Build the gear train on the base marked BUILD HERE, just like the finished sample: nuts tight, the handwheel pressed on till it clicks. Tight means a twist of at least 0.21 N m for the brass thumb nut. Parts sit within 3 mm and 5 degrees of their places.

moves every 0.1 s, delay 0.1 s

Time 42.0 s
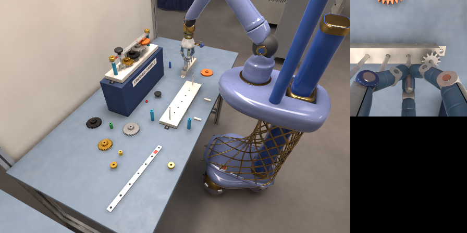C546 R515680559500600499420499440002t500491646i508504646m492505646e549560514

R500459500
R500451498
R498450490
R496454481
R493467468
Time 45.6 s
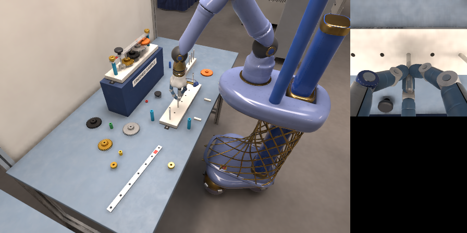C546 R500682463499600499420498441002t500492646i508504646m492505646e547553466

R500508500
R500509500
R500506500
R500503500
hold
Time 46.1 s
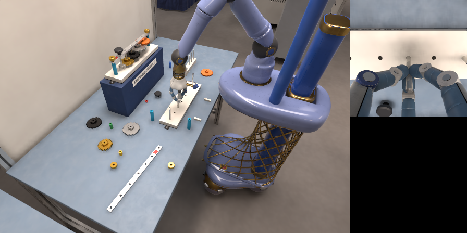C546 R500686463499600499420498441002t500492646i508504646m492505646e545555466

Rt500513493m520491487
hold
Rt500510495i486493492m515493491
Rt500503498i495498497m505497497
Rt500499500i501500500m499500500
Rt500499500i501501500
R500500500t500498500i501501500m499501500
Rt500498500i501501500m498501500
Rt500494500i505503500m495503500
Rt500492500i507504500m493504500
hold
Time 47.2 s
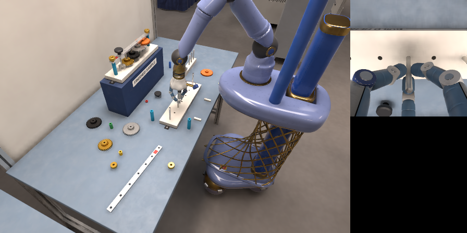C546 R500686463499600499420498441010t500487646i511506647m488506647e545555466

R500499500
R500491500
R500481501t500499501
R501472502
R500466503
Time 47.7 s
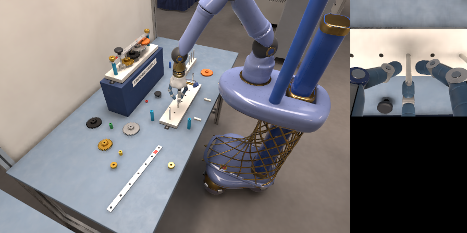C546 R500682463498600499420498441023t500481646i517510647m483510647e548553467

R503470515500501499500
R506479530e515489512
R508488544500502500500e511492516
R511493552500503500500
R512495557500503499500
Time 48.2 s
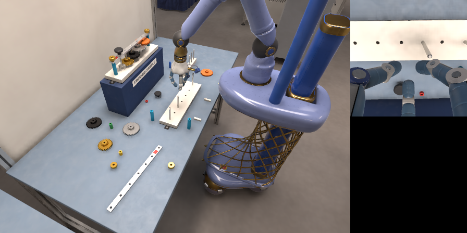C546 R502668475498600498419498442024t500480647i517510647m483510647e557545473

R511497557500502499500
R510497555501502499500
R511497555501503499500
R511497556501503500500
R511497556501503500500
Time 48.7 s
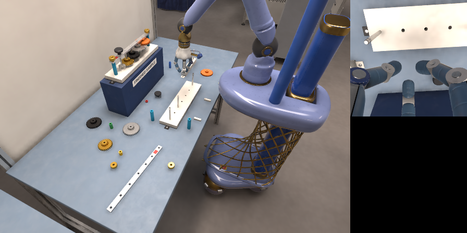C546 R508666505499600498416499446024t500480647i517510647m483510647e559544485

R511497556501503500500
R511497555501503500500
R511497555501503499500e496507520
R511496555e495508521
R511497555500502500500e496510524
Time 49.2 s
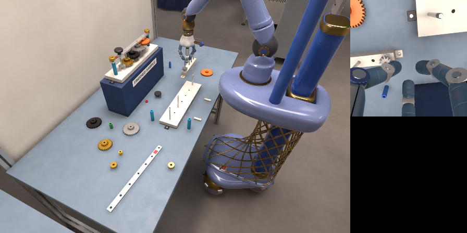C546 R513665536500600499413499451024t500480647i517510647m483510647e559547498

R511500556500503500500
R510507552501503500500
R509515546501503500500
R506520532
R503520516501501500500
